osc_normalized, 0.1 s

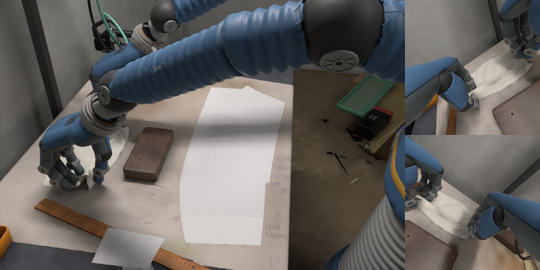R 953 8 866, 2 2 -100, 100 9 2, 0, tips 25 67 197, 37 85 200, 7 83 199, -22 85 194. L 955 230 835, 1 -4 -100, -100 9 -1, 32, tips 26 -46 198, 37 -103 200, 7 -104 200, -22 -104 194. Camera 532 898 1497, 16 -79 -60, -98 -19 0

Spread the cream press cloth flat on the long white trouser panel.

[0.000, 0.000, 0.000, 0.000, 0.000, 0.000, 1.00, 0.000, 0.000, 0.000, 0.000, 0.000, 0.000, 0.000, 0.000, 0.000, 0.000, 0.000, 0.000, 0.006, 0.015, -0.015, 0.000, 0.000, 0.000, 0.63, 0.001, -0.019, 0.000, 0.001, 0.016, -0.003, 0.000, 0.013, 0.000, 0.000, 0.019, 0.000]
